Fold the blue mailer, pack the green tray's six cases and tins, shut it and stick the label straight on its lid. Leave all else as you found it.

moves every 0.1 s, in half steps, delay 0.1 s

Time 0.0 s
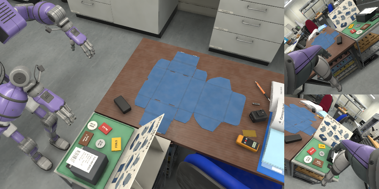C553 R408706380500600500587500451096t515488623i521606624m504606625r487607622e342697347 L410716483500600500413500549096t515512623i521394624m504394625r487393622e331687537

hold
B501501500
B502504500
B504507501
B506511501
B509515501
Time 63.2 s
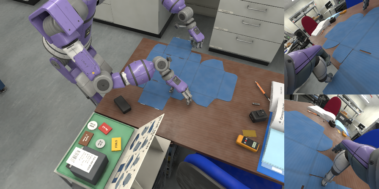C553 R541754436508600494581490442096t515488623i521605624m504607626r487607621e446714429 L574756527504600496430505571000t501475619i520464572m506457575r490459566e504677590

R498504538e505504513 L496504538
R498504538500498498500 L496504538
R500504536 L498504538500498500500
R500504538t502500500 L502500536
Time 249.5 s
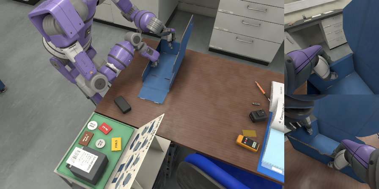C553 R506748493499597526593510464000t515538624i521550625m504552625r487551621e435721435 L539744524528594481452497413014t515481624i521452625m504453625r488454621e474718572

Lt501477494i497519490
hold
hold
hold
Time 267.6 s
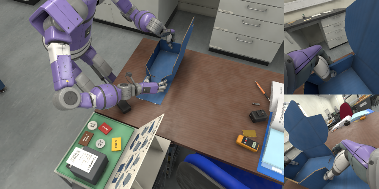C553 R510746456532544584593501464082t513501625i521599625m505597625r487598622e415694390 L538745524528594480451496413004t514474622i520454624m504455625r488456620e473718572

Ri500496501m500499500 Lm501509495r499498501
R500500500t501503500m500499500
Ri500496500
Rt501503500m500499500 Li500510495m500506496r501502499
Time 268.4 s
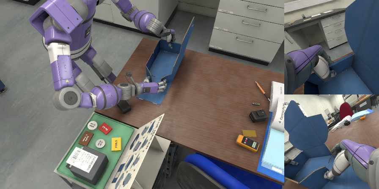C553 R510746456532544584593501464075t513505625i521595625m505594625r487598622e415694390 L538746524527594480451496413004t514474622i521454624m503455624r489455620e473718572

Rt501504500i500496500m500497500
Rt501504500i500496501 Li497512494m502508496r501502499
Rt501504500i500495501m499497500
Rt501504500
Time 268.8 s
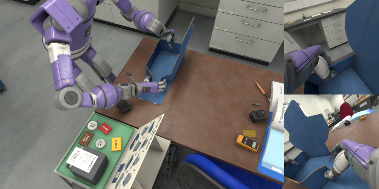C553 R510746457532544584593501464071t513507625i521593625m505591625r487598622e415694390 L538746524528594480451496413004t514474622i522454624m503456624r488455620e473718572

R500500502 Li498513494m503511493r499498501
R499500506t501504500i500496500m500498500
R501500510i500496500
R503500512i500495500 Lt501477492i499511495m502509495r501502499
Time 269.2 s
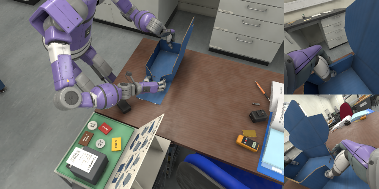C553 R510746457533544584593501463065t513510625i521590626m504589625r487598622e416694389 L538745524528594480451496413004t514474622i520455624m504456624r487454621e473718572

R503500512t500504500i500495500m500498500
R503500510m500497500
R505500511t502503500i500495500m500497500 Li498513494m502510494r499498501
R505500509t502503500i500495500m500497500
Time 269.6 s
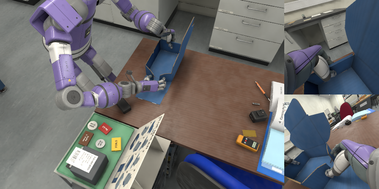C553 R511746459533544584593501463058t513513625i521586626m504586625r487598622e418693389 L538745524528594480451496413004t514474622i521455624m504456625r488455620e473718572

R505500509t502503500i500495500m500497500 Li498511495m502508495r500501500
R505500509t502504500i500495500m500496500
R505500511t502506499i500494499m500496499
R505500513t502508499i500493500m500496500 Li497512494m502510494
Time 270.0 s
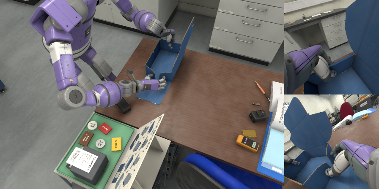C553 R511746461533544584593501463051t514516625i521582625m504582625r487598622e420693390 L538746524528594480451496413004t514474622i522455624m503456624r488456620e473718572

R505500513t502509498i500492499m500495499 Lt501476492i497513494m503511493r500499500
R505500511t502510499i500492500m500495500
R505502509t501510498i500492499m500494499r500499500 Lm501509495
R507502509t501509498i500493499m500495499 Li499511495m501508495r500501499
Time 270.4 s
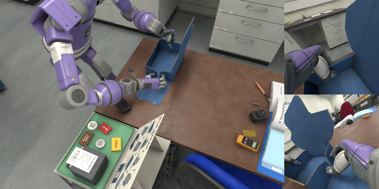C553 R512746463532544584593501464036t515524623i521574625m504577625r487598622e422693390 L538746524528594480451496413004t514474622i521455624m504456624r488455620e473718572

R507500509t501509498i500493499m500494500
Rt501503500i500497500m500497500 Lt500477492i500510495m501507496
R502500502t500494502i500503501m500501501 Lt501476492i501511495r500498501
Rt500490502i500505501 Lm501508495
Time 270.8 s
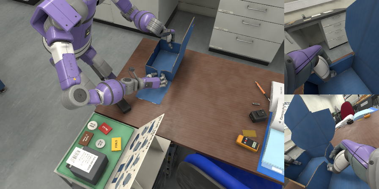C553 R513746464533544584593501464023t515532622i520567624m504571624r487597622e424693391 L538745524528594480451496413004t514474622i518455623m503456625r488455620e473718572

Lt500477492i502509496m502510494r500501500
Rr500501500 Lt500477492i498510495r500501499
Ri501503500m500501500
Rt500498500 Lm500507496r500501500
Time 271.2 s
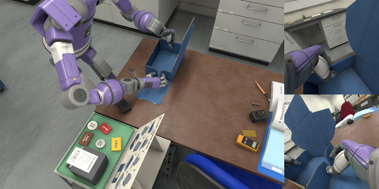C553 R513746464532544584593501464034t515524623i520571625m504573625r487597622e424693391 L538746524527594480451496413004t515474622i522455624m505456624r488455620e473718572

Rt500496501i500504501m500503501r500496500 Li496510495m500505497r500500501
Rt500492501i500507501m500505501r500489500 Li495510495m499503498
Rt500490501i500509500m500507500r500485500 Lt500476492m498501500r500501500
Rt500491501i500508500 Lt500476492i499510495m499504498
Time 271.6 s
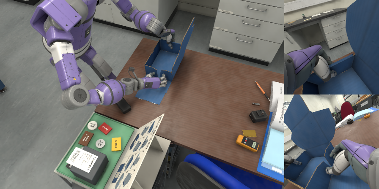C553 R513746464532544584593501464046t515517624i521577625m504579626r488588622e424693391 L538746524527594480451496413004t514474622i521454624m505455625r488455620e473718572

Rt500493500i500506500 Li498512494m500509495r500499500
Rt501495500i500504500
hold
Li498511495m499505497r500502499
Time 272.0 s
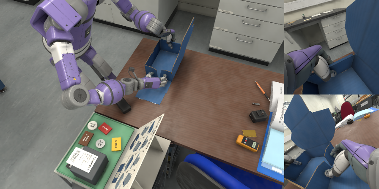C553 R513746464532544584593501464056t514511624i521582625m504581625r488582622e424693391 L538746524527594480451496413004t515474622i522454624m506455625r488454620e473718572

hold
R502500502t501504500i500498500m500499500
R503500508t501510500i500495500m500498500 Li494514493m500509495r500499501
R506500515
